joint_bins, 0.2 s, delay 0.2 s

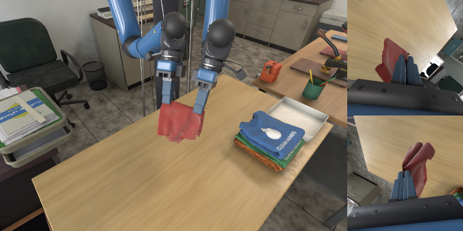R joints -36 15 111 -21 -107 -37, 504 1 258, 44 -11 -89, -79 42 -44, 2. L joints -9 13 114 11 -102 -101, 553 98 257, 37 -24 -90, 82 -36 44, 7. Torso joints 778. Base. Camera 1023 4 650, -75 3 -66, 3 100 0

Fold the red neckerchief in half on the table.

140 143 107 131 142 114 0 128 146 102 127 143 133 13 128 128 128 128
